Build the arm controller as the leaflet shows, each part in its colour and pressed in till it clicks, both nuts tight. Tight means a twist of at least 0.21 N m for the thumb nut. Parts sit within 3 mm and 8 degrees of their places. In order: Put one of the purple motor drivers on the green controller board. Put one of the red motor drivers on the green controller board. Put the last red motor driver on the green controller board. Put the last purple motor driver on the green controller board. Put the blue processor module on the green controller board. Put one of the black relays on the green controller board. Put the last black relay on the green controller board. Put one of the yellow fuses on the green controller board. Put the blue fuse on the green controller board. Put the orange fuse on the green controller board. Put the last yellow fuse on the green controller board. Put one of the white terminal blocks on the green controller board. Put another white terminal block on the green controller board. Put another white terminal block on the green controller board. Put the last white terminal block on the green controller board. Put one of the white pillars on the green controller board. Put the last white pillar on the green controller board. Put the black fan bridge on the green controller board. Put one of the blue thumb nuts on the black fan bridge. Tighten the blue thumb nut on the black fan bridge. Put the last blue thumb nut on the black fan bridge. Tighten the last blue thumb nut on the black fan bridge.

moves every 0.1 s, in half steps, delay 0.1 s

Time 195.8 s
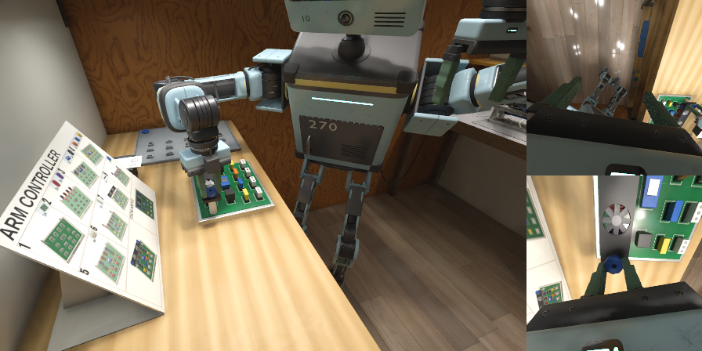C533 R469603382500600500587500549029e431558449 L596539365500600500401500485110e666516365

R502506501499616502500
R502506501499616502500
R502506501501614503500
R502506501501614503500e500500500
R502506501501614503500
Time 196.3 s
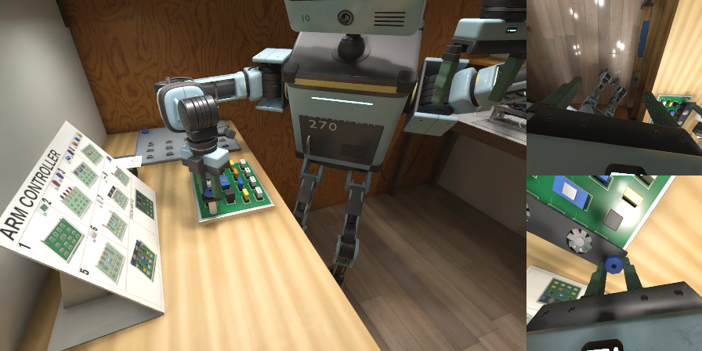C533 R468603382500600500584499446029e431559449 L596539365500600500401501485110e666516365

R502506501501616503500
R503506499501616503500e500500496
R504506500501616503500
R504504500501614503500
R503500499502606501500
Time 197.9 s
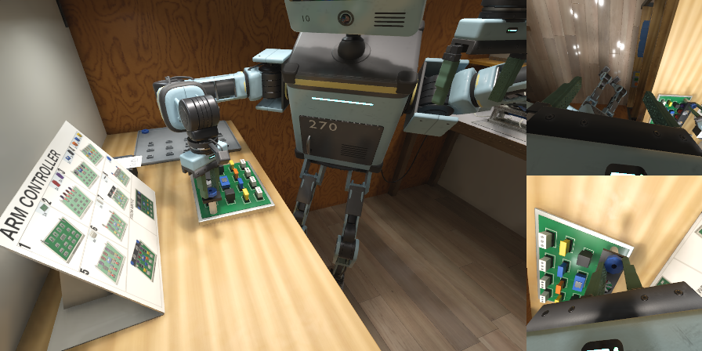C533 R468604383500600500441500419029e431559450 L596539365500600500401500485110e666516365

hold
hold
R500500500500496500500
R503498499500462500500
R504498497500418500500
R504500497501394498500
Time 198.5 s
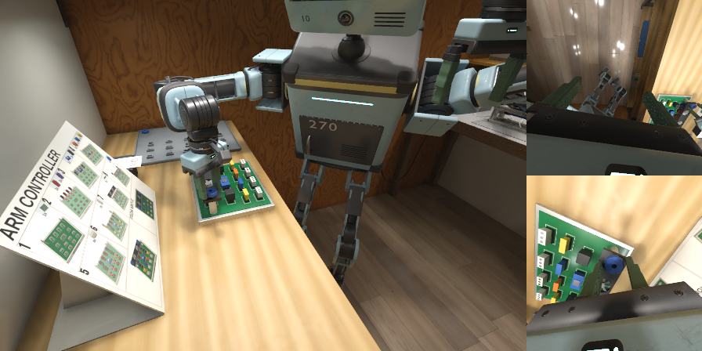C533 R468603383500600500451500413040e431559450 L596539365500600500401500485110e666516365

R501500498501388498500
R500500500500388500500e500494500
R500502500500388500500
R500500500501388498500
R500500500501388498500
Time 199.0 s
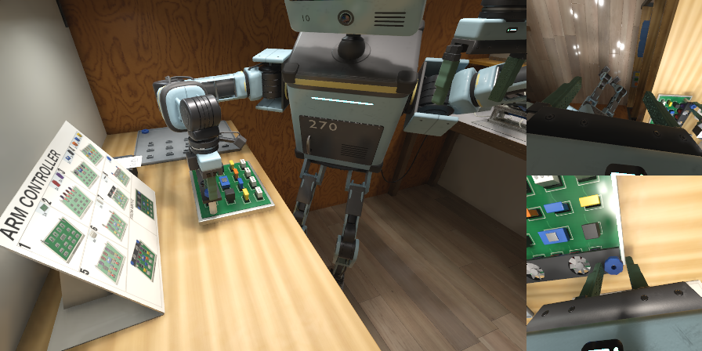C533 R469603382500600500550500414040e431558449 L596539365500600500401500485110e666516365

R500500500500388500500
R500500500500388500500e499496502
R500500500501388498500
R500500500501390498500
R500500500501388498500
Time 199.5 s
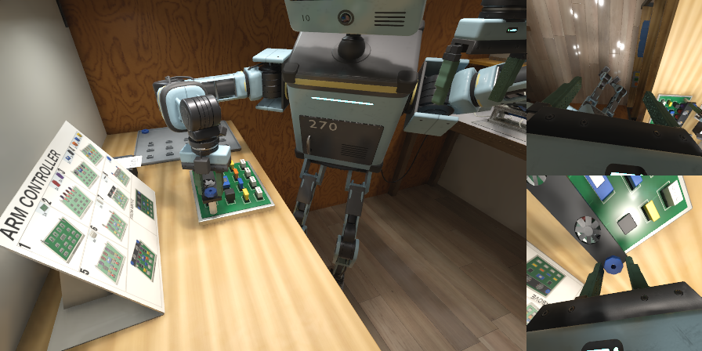C533 R469603382500600500600500502040e431558449 L596539365500600500401500485110e666516365

R500500500500388500500e498498504
R500500500500388500500
R500500500501390498500
R500500500501388498500
R500500500501388498500e498496504
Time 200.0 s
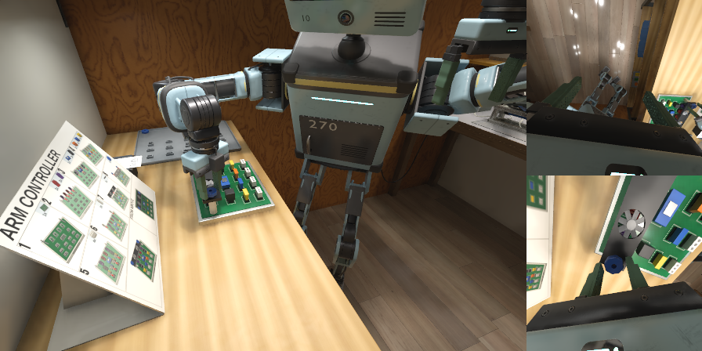C533 R469603382500600500548500588040e431559449 L596539365500600500401500485110e666516365

R500500500501388498500
R500500500501388498500
R500500500500390500500
R500500500500390500500e499496502
R500500500501388498500
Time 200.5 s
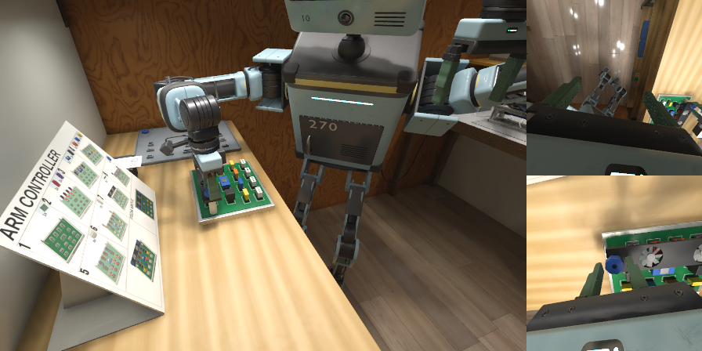C533 R469603382500600500447500585040e431559449 L596539365500600500401500485110e666516365

R500500500501388498500
R500500500500388500500
R500500500500392500480e499498502
R500500500500426500500
hold
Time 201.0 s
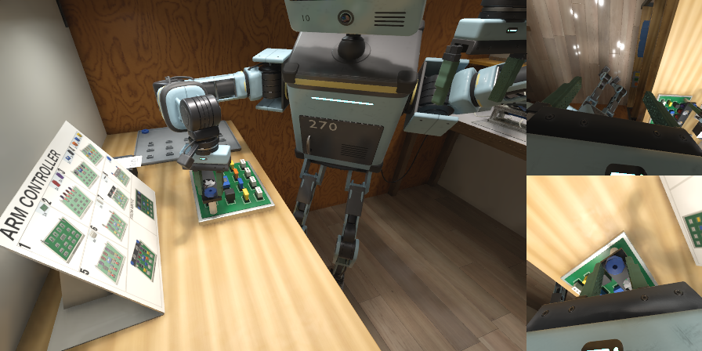C533 R469603382500600500400500496040e431558449 L596539365500600500401500485110e666516365

R503500499500494500500
R501500498500502500500
R500500500500538500500
R500500500500584500500
R501500498500606500500e500498500
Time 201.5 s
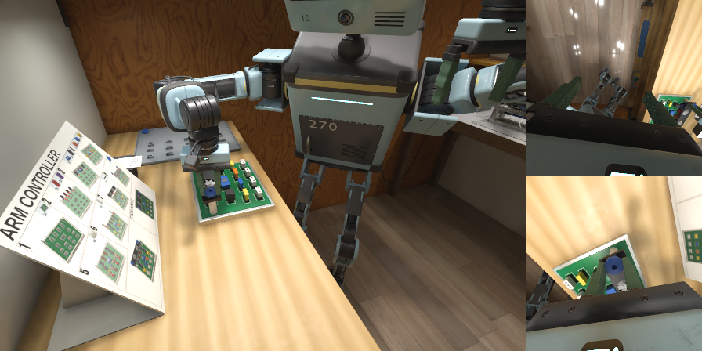C533 R469603382500600500400499494029e431558450 L596539365500600500401500485110e666516365

R503500499499612502500
R503500499499612502500
R503500499499612502500
R503500499499610502500e499496497
R503500499499612502500
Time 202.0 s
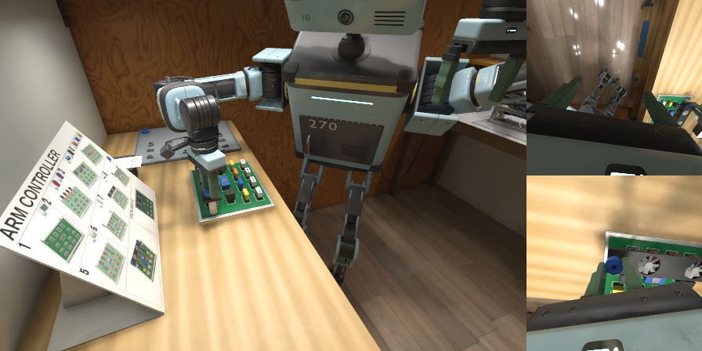C533 R469603382500600500445500583029e431559449 L596539365501600500401501485110e666516365

R503500499499612502500
R503500499499612502500
R503500499499612502500e501496498
R501500498499612502500
R501500498499612502500
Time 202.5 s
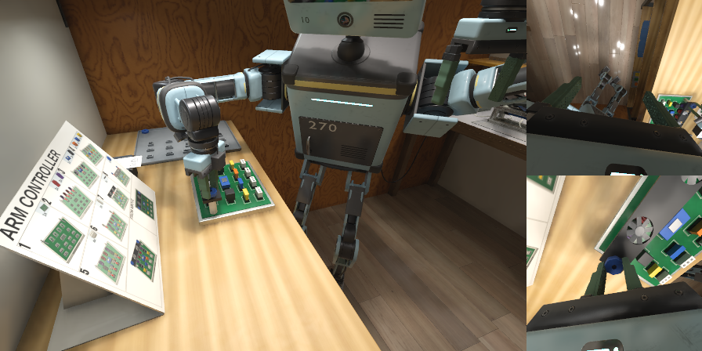C533 R469603383500600500545500589029e431558449 L596539365501600500401501485110e666517365

R501500498499612502500
R501500498499610502500
R501500498498612504500e501496498
R501500498500612504500
R501500498501612503500
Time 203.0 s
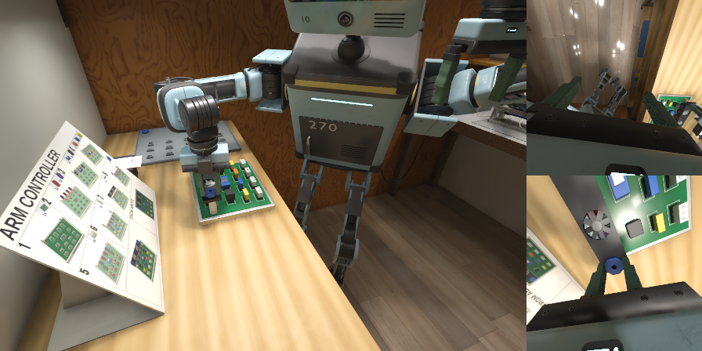C533 R469604383501600500600499504029e431559450 L596539365500600500401500485110e666517365

R501500498501612503500
R501500498500612504500e500498500
R501500498500612504500
R501500498501612503500
R501500498501612503500e501496494
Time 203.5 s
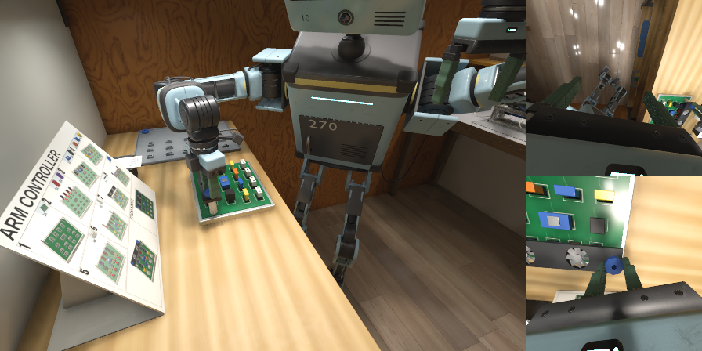C533 R469604382500600500553499415029e431559450 L596539365500600500401500485110e666516365

R501500498501610503500
R501500498502612501500
R501500498500608500500
R501500498499574502500
hold
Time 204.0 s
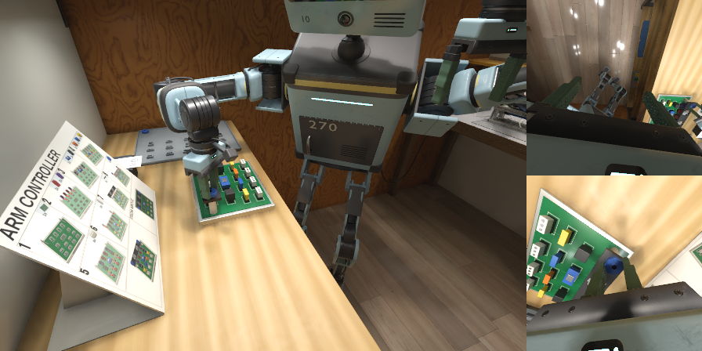C533 R469604382500600500452500412029e431559449 L596539365500600500401500485110e666517365

R501500498500506500500
hold
R501500498500498500511
R501500498500498500500
hold
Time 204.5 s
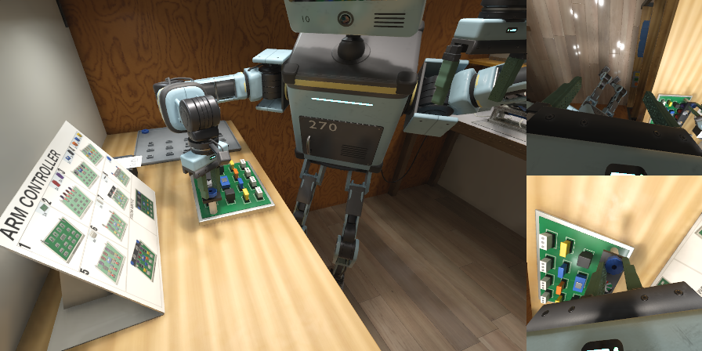C533 R469604382500600500441500419033e431559449 L596539365500600500401500485110e666517365

hold
R499500502500496500500
R499500502500462500500
R500500500500418500500e500494500
R500500500500394500500
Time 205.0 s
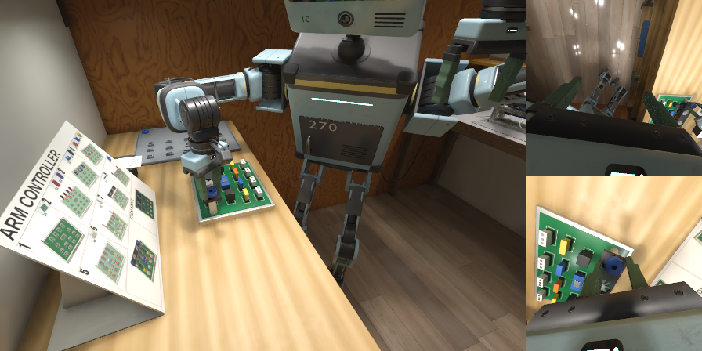C533 R469604382500600500451500413040e431559449 L596539365500600500401500485110e666517365

R500500500501388498500
R500500500501388498500
R500500500500388500500e500496500
R500500500500388500500
R500500500501390498500
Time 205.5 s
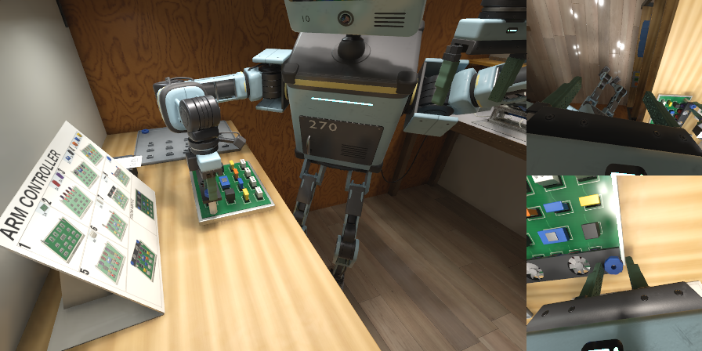C533 R469604382500600500551500414040e431559449 L596539365500600500401500485110e666516365

R500500500501388498500
R500500500500388500500e500496500
R500500500500388500500
R500500500501388498500
R500500500501390498500
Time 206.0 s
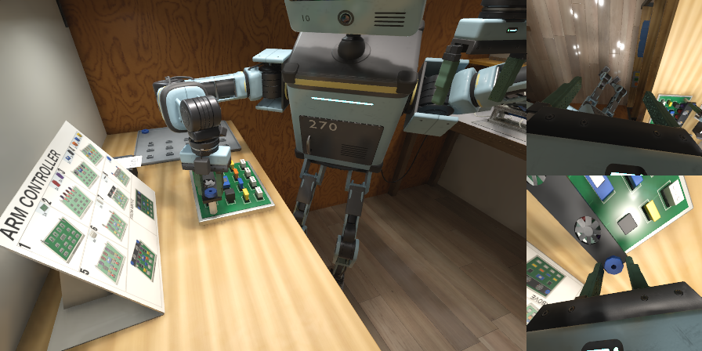C533 R469604382499600500600501502040e431558449 L596539365500600500401500485110e666516365

R500500500501388498500e499496502
R500500500501388498500
R500498500501388498500
R500500500500388500500
R500500500500388500500
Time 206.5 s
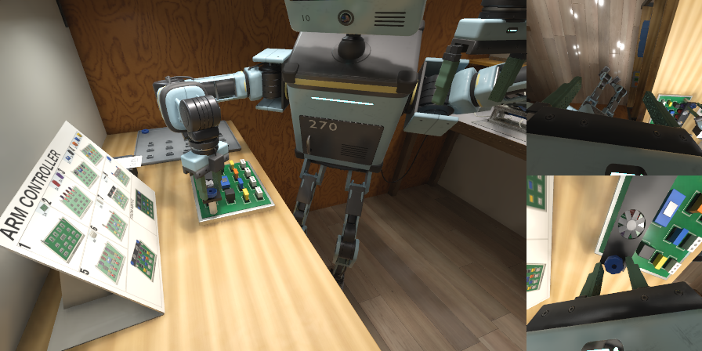C533 R469604382500600501548500588040e431558449 L596539365500600500401500485110e666516365

R500500500501390498500e498496504
R500500500501390498500
R500500500501388498500
R500500500501388498500
R500500500501388498500e499498502
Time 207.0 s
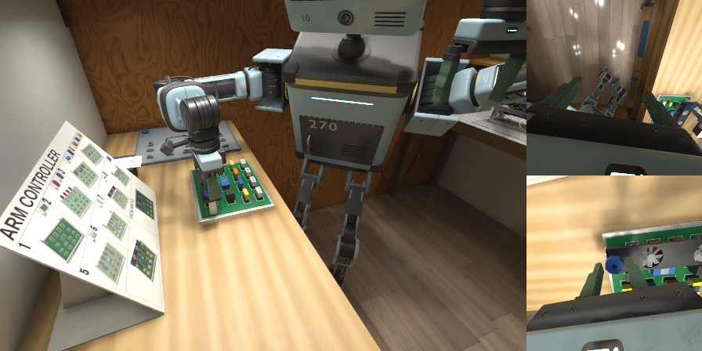C533 R469604382500600500447500585040e431558449 L596539365500600500401500485110e666516365

R500500500500388500500
R500500500500388500500
R500500500501392498480
R500500500501426498500e499496502
R500500500500470500500
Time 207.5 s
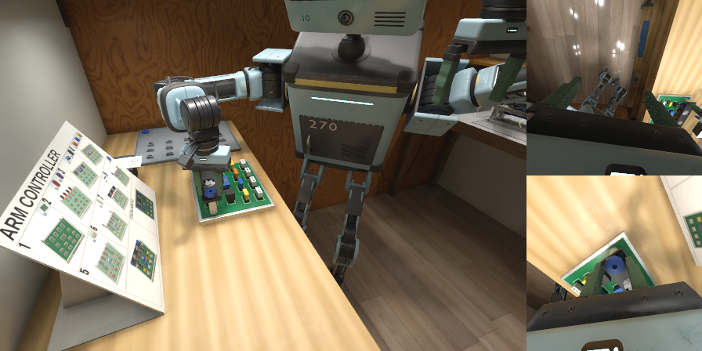C533 R469604382500600500400500496035e431559449 L596539365500600500401500485110e666516365

hold
R501500498500504500500
R501500498499538502500
R501500498499582502500
R501500498499608502500
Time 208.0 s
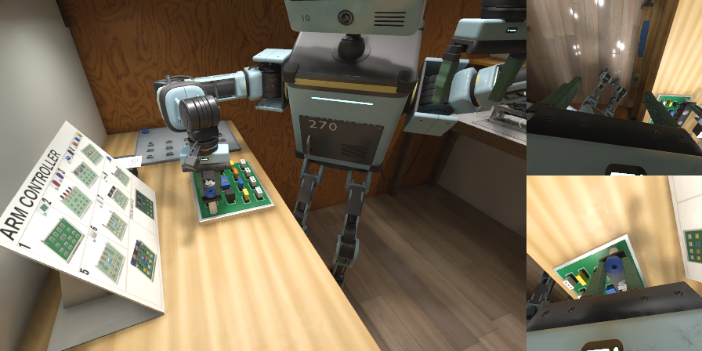C533 R469604382500600500400500494029e431558450 L596539365500600500401500485110e666516365

R501500498501612503500e500496496
R501500498501614503500
R501500498501614503500
R501500498501612503500
R501500498501612503500
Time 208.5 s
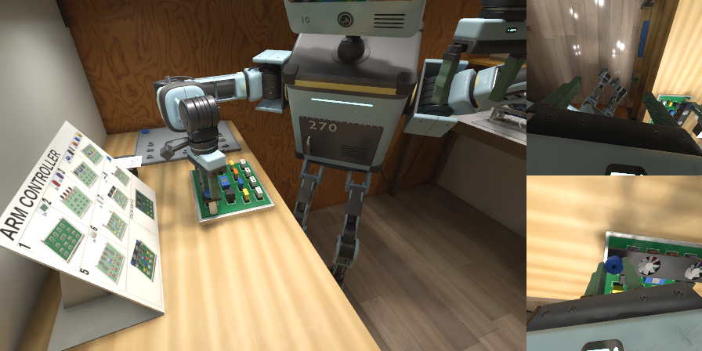C533 R469604382500600500444500583029e431558450 L596539365500600500401500485110e666517365

R501500498501614503500e501496498
R501500498499614502500
R501500498499614502500
R501500498499612502500
R501500498499612502500e499498502
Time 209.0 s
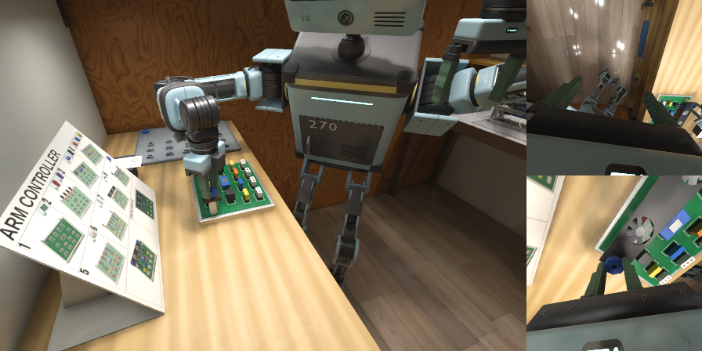C533 R469604382500600500545500589029e431559449 L596539365500600500401500485110e666516365

R501500498499614502500
R501500498500614504500
R501500498500612504500
R501500498498612504500e499498502
R501500498498612504500
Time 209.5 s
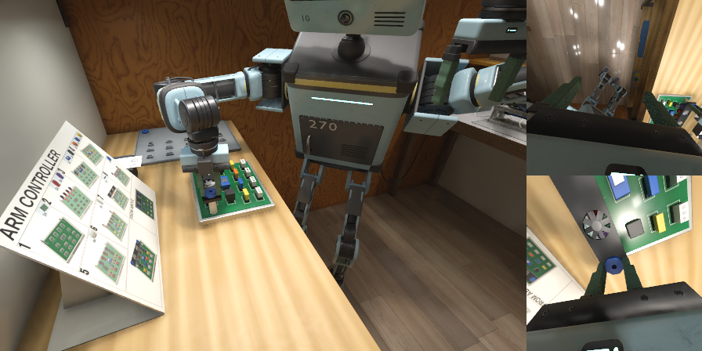C533 R469604382500600501600500504029e431559449 L596539365500600500401500485110e666516365

R501500498501612503500
R501500498501612503500e500498496
R501500498501612503500
R501500498501612503500
R501500498501612503500
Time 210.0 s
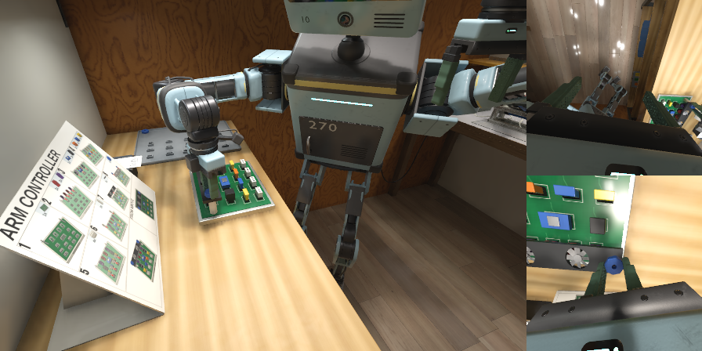C533 R469604382501600500553500415029e431559450 L596539365501600500401501485110e666517365

R501500498501612503500e502496496
R501500498501610503500
R501500498501608503500
R501500498499574502500
R501500498500530500500
